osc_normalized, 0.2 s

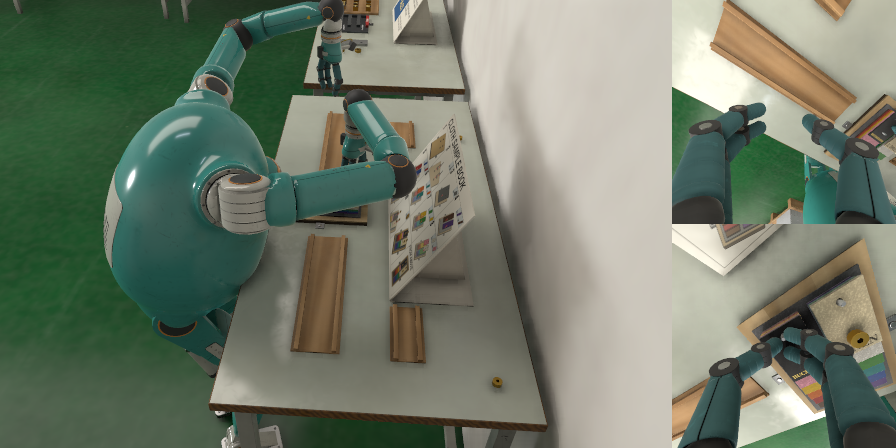R 416 76 910, -1 0 -100, -80 -60 1, 0, tips 0 -10 145, 12 8 147, -12 7 146. L 450 380 1042, -1 0 -100, 13 -99 0, 40, tips 0 29 145, 12 -28 146, -12 -28 146. Base. Camera -58 -1113 1813, 26 72 -64, 94 -33 1

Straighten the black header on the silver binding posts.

[0.000, 0.000, 0.000, 0.000, 0.000, 0.000, 0.73, 0.000, -0.037, 0.006, 0.000, 0.040, 0.000, 0.000, 0.037, 0.006, 0.000, 0.000, 0.000, 0.000, 0.000, 0.000, 0.37, 0.000, 0.000, 0.000, 0.000, 0.000, 0.000, 0.000, 0.000, 0.000, 0.000, 0.000, 0.000]
